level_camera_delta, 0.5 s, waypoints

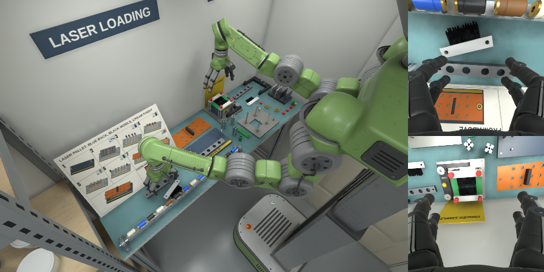R 76 657 868, 0 100 0, -77 0 -64, 126, tips 18 -74 147, 18 74 147, -18 74 147, -18 -74 147. L -174 838 414, 0 100 0, -72 0 -70, 91, tips 18 54 147, 18 -53 147, -18 -53 147, -18 54 147. Base. Camera 874, 0 78 62, 100 0 0

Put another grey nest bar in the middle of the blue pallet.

R500500500500500500500 L500513499500505500501t500500500i500500500m500500500r500500500 B500500500
